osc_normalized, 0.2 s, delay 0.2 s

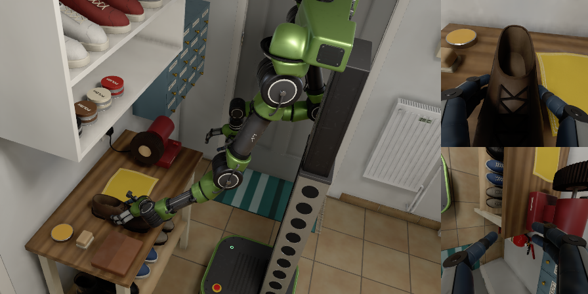R 340 -162 148, 60 12 -79, 77 16 61, 56, tips 0 -37 146, 12 36 147, -12 36 147. L 584 283 41, 79 0 -61, 0 -100 0, 72, tips 0 43 146, 12 -46 147, -12 -47 147. Camera -7 1241 1358, 17 -75 -65, -94 -31 11

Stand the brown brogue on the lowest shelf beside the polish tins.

[0.000, 0.001, 0.000, 0.000, 0.000, 0.000, 0.11, 0.000, 0.000, 0.000, 0.000, 0.000, 0.000, 0.000, 0.000, 0.000, -0.064, 0.004, 0.156, 0.000, 0.000, 0.000, 0.14, 0.000, -0.008, -0.009, 0.000, 0.017, -0.007, 0.000, 0.011, -0.006]
